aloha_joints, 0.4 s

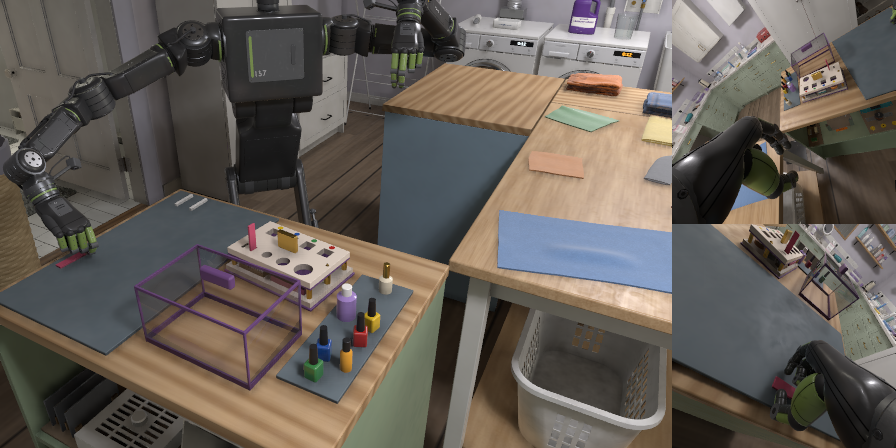R joints 49 63 -51 44 114 -66 -76, 494 -548 14, 0 0 -100, 76 65 0, 13, tips 17 27 106, 17 67 108, 7 43 74, -10 40 66, -21 39 59. L joints 78 68 -41 124 89 -91 29, 400 249 325, 1 0 -100, -91 42 -1, 32, tips 15 -23 124, 24 -70 125, 7 -70 125, -10 -41 66, -21 -39 60. Torso joints 469. Base. Camera 1659 -317 698, -82 26 -50, 30 95 1
[1.358, 1.186, -0.718, 2.172, 1.548, -1.589, 0.505, 0.33, 0.015, -0.023, 0.124, 0.024, -0.070, 0.125, 0.007, -0.070, 0.125, -0.010, -0.041, 0.066, -0.021, -0.039, 0.060, 0.861, 1.097, -0.897, 0.766, 1.986, -1.144, -1.333, 0.13, 0.017, 0.027, 0.106, 0.017, 0.067, 0.108, 0.007, 0.043, 0.074, -0.010, 0.040, 0.066, -0.021, 0.039, 0.059, 0.469, 0.000, 0.000, 0.000]

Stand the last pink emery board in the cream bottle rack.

[1.358, 1.186, -0.718, 2.172, 1.548, -1.589, 0.505, 0.34, 0.015, -0.023, 0.124, 0.024, -0.070, 0.125, 0.007, -0.070, 0.125, -0.010, -0.041, 0.066, -0.021, -0.039, 0.060, 0.840, 1.101, -0.892, 0.778, 1.994, -1.131, -1.336, 0.13, 0.017, 0.027, 0.106, 0.017, 0.066, 0.108, 0.007, 0.043, 0.073, -0.010, 0.040, 0.066, -0.021, 0.039, 0.059, 0.469, 0.000, 0.000, 0.000]
